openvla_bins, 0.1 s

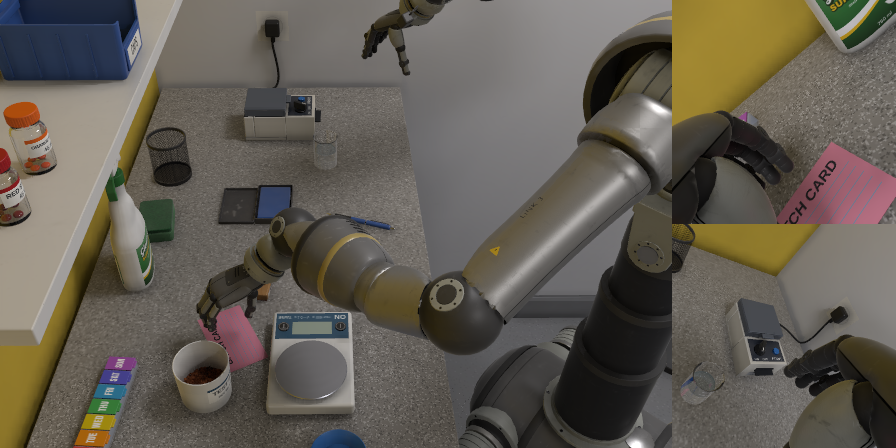R 95 -308 1267, 0 76 65, -71 -46 53, 81, tips 13 -10 103, 18 89 104, 3 89 105, -11 90 102, -24 88 86. L -170 144 1078, -7 77 64, 98 -5 17, 44, tips 13 -11 105, 18 -68 105, 3 -67 105, -10 -68 102, -24 -69 91. Camera 863, 0 -76 -65

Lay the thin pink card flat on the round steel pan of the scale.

128 128 128 128 128 128 255 128 128 128 128 128 128 128 128 128 128 128 128 128 128 128 127 132 132 129 128 126 139 128 128 128 128 128 128 128 128 128 128 128 128 128 128 128
